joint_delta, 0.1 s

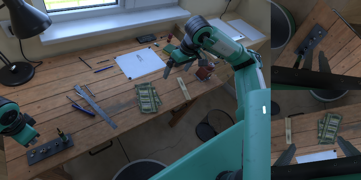R joints 85 52 -57 124 -76 115 -105, 441 -238 229, 0 0 -100, 0 100 0, 110. L joints 79 75 -70 125 93 -99 -10, 444 368 128, 0 0 -100, 86 50 0, 16. Torso joints 480. Base. Camera 158 205 699, 46 -39 -80, -48 -87 14

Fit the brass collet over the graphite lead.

L491514482495484522564500 B500500500
